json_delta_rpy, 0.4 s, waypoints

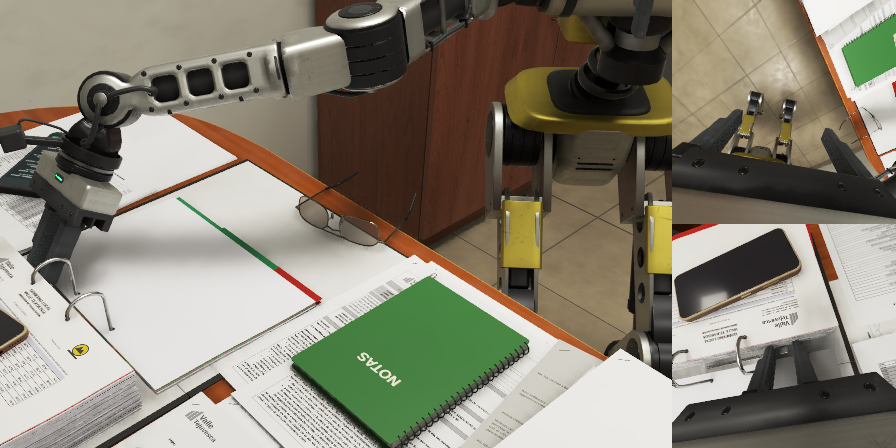R 445 -743 790, 42 -39 -82, -70 -72 -1, 24. L 339 -40 1054, 0 0 -100, 0 -100 0, 110. Camera 1124 -361 1337, -82 -5 -57, -7 100 0

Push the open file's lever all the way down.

{"right": {"position": {"x": 0.0, "y": -0.8, "z": -5.0}}}
